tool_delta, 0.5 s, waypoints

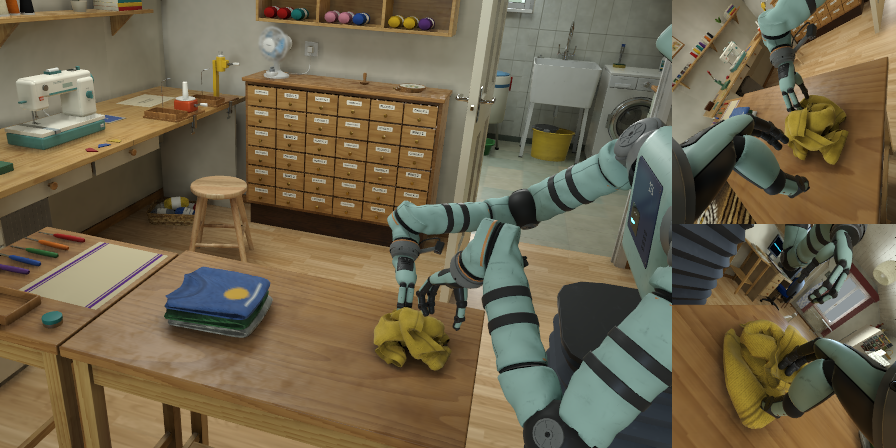R 180 648 1044, -3 98 -20, -15 -20 -97, 42, tips 13 13 104, 18 67 105, 3 67 105. L 222 552 878, 3 100 -4, 62 -5 -78, 50, tips 12 -8 104, 18 -71 106, 3 -71 105. Base. Camera 689, 2 40 92, 100 -5 0

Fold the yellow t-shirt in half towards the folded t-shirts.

R499500496500500500488t500506500i500493500m500494500 L500500500500500500501t499500500i500500500m500499499 B500500500
